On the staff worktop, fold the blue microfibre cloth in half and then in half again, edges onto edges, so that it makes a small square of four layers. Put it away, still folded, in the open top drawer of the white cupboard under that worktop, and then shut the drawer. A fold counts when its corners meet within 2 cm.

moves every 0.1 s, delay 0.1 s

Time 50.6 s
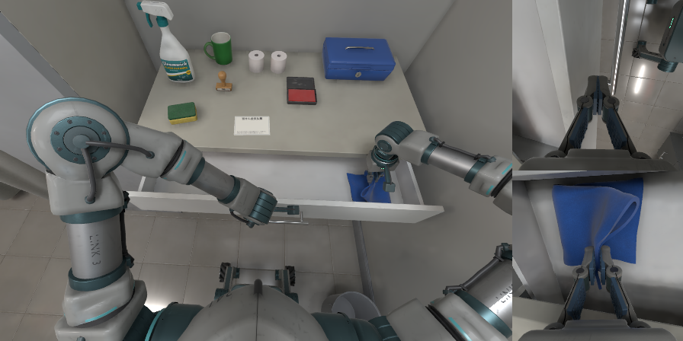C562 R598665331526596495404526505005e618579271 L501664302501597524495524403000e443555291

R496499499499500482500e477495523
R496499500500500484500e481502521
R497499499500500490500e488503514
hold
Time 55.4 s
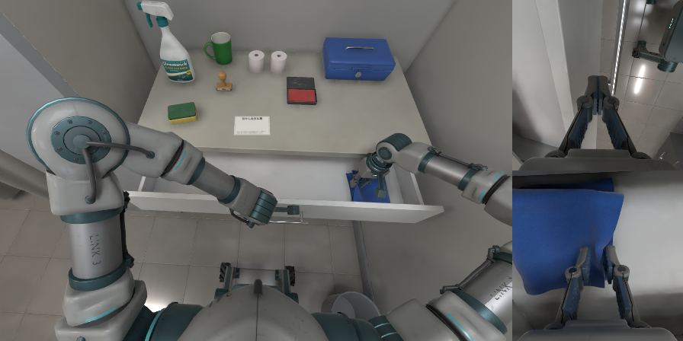C562 R590677331494600497400494505018e625589267 L501664302501597524495524403000e443555291

R505499498500500500491
R504499499500500500494
R503499499
R502499499
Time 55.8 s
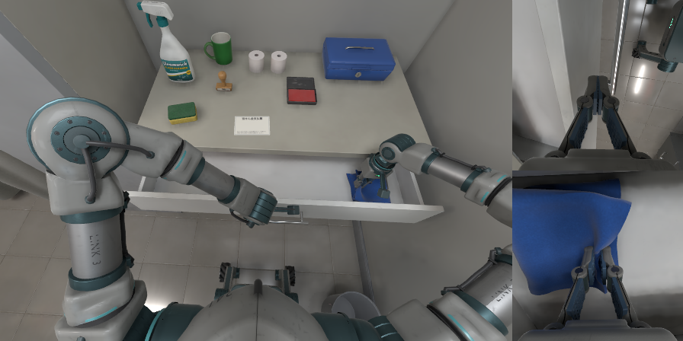C562 R593677331494600497400494505006e626590266 L501664302501597524495524403000e443555291

R501498499500500499500
R500495499500500498500
R499491499500500498500
R500488499500500497500
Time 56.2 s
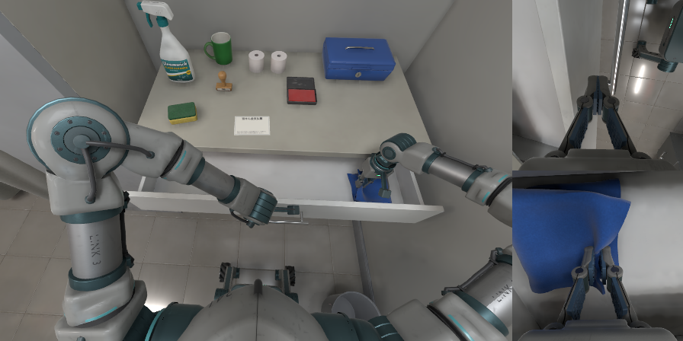C562 R593676331496600497400496506006e626589266 L501664302501597524495524403000e443555291

R501488499500500496500
R500492499500500497500
hold
hold
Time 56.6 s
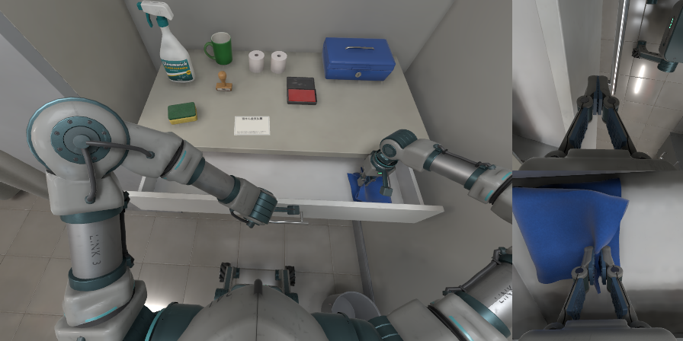C562 R594673331500600497400500506006e625587266 L501664302501597524495524403000e443555291

R498495498500498505500
R496492496500496509500
R496494495500495511500
R496496495500496511500
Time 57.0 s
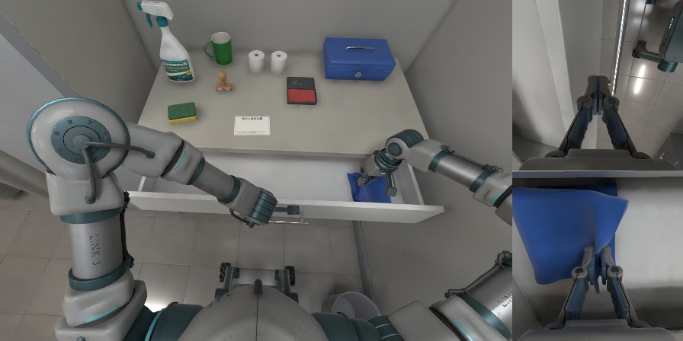C562 R592671330489599496401489501006e628589263 L501664302501597524495524403000e443555291

R498498497500498507500
hold
R498498499
hold
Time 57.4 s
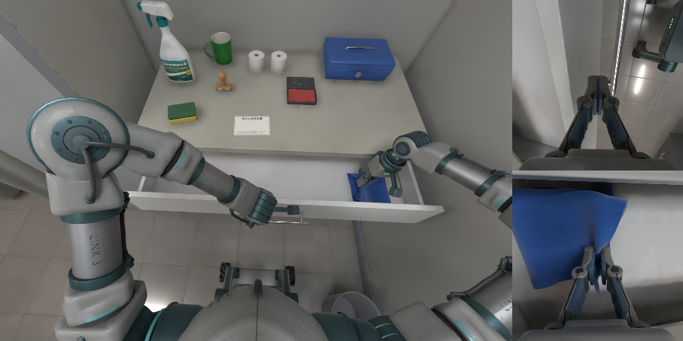C562 R592671330483598496402482499006e629591261 L501664302501597524495524403000e443555291

hold
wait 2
R494497499501500500518
R489496498500499499540
R485496498500499498540
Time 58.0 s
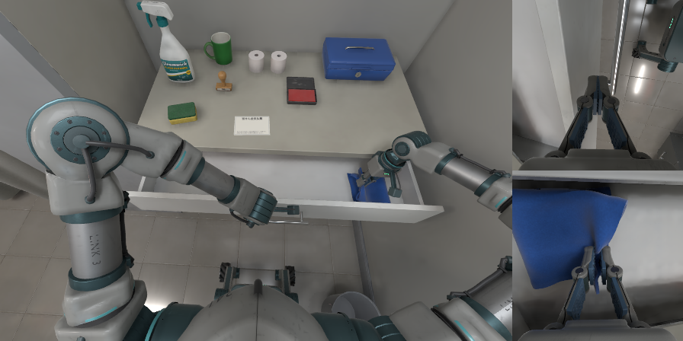C562 R590671330483598496402483499012e628590262 L500664302501597524495524403000e443555291

R483496499500500497535e494499510
R488490499500500501500e498501504
R498483499500501506500
R513476498500502510500
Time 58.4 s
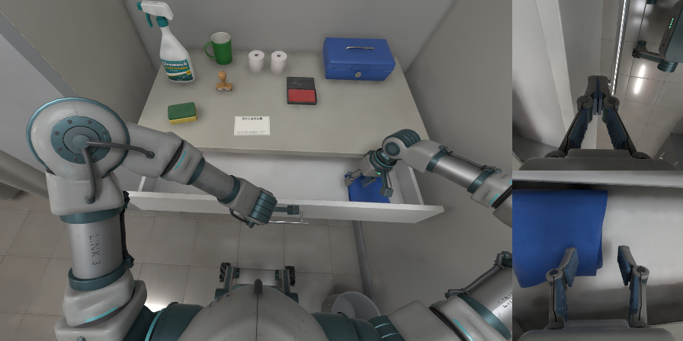C562 R585668329483598496402483498052e629589262 L501664302501597524495524403000e443555291

R522475497500503513500
R515483497500502509500
R504493498500501503497
hold
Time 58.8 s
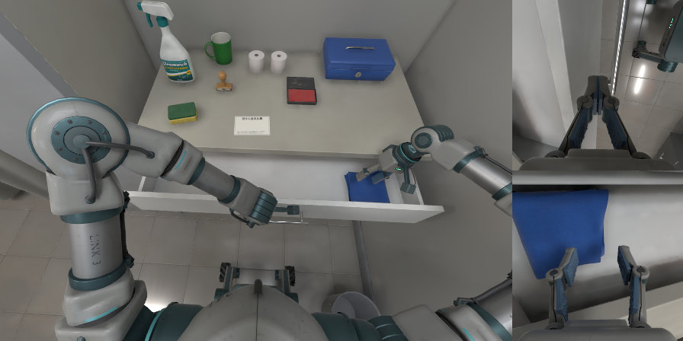C561 R592660329469595497405469501052e632592256 L500664302501597524495524403000e443555292

R498499500
hold
hold
R493504500500500493500
